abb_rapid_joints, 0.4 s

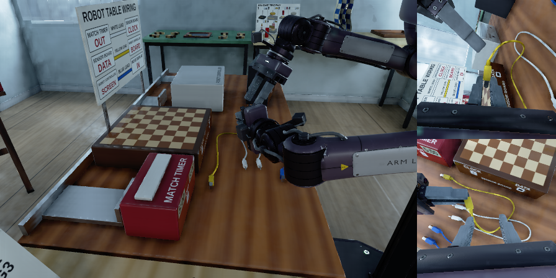R joints -18 -7 -1 123 -33 -77 4, 434 -115 931, 45 23 -86, 46 -89 0, 45. L joints -4 2 -5 83 -59 -4 -88, 465 -45 903, 41 -89 -19, -24 9 -97, 12. Torso joints 823. Base. Camera 459 613 1216, 12 -86 -50, -99 -14 -1
T_ROB_R: MoveAbsJ [-17.9,-7.1,-1.2,123.4,-33.4,-76.7,4.4], vmax, fine, tool0;
T_ROB_R: g_MoveTo 44.6;
T_ROB_L: MoveAbsJ [-3.5,2.1,-5.4,83.2,-59.2,-3.9,-88.0], vmax, fine, tool0;
T_ROB_L: g_MoveTo 11.8;
Set_torso [823.5];
Set_base [0.0,0.0,0.0];

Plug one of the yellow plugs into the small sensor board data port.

T_ROB_R: MoveAbsJ [-15.4,-6.0,1.6,122.7,-49.2,-76.3,18.4], vmax, fine, tool0;
T_ROB_L: MoveAbsJ [-2.4,2.4,-6.0,80.8,-60.0,-0.8,-90.8], vmax, fine, tool0;
T_ROB_L: g_MoveTo 0.0;
Set_base [-0.1,0.0,0.0];
